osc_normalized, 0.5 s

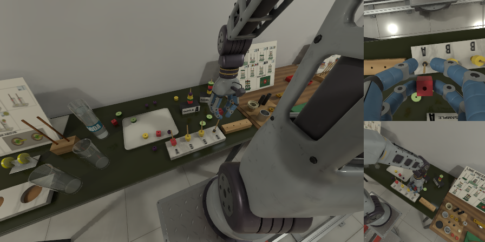R 579 -121 167, -21 2 -98, 8 100 0, 16, tips 18 -16 146, 18 16 146, -18 17 147, -18 -17 147. Base. Head -21 48. Camera 305 162 519, 62 -24 -75, -36 -93 0

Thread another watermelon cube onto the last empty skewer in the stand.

[0.000, 0.000, 0.000, 0.000, 0.000, 0.000, 0.75, 0.000, 0.000, 0.000, 0.000, 0.000, 0.000, 0.000, -0.007, -0.004, 0.000, 0.000, 0.000, 0.000, 0.000, 0.000, 0.000, 0.000]
